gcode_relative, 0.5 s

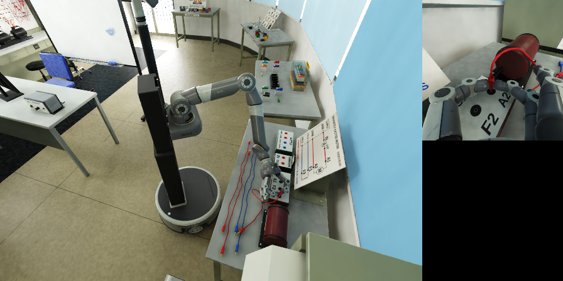R 478 -540 83, 3 -94 -33, -100 -1 -6, 7, tips 0 -19 158, 30 94 177, 0 11 160, -30 93 177. Base. Camera -4 -1007 1062, 16 70 -70, 97 -25 -3

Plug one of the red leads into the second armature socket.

G91 G1 X0.5 Y-0.8 Z-4.1 A0.0 B0.0 C0.0 S0.0
M100 (thumb) 0.0 3.4 -2.1
M100 (index) 0.0 1.5 -1.4
M100 (middle) 0.0 -5.8 -4.3
M100 (ring) 0.0 1.6 0.2
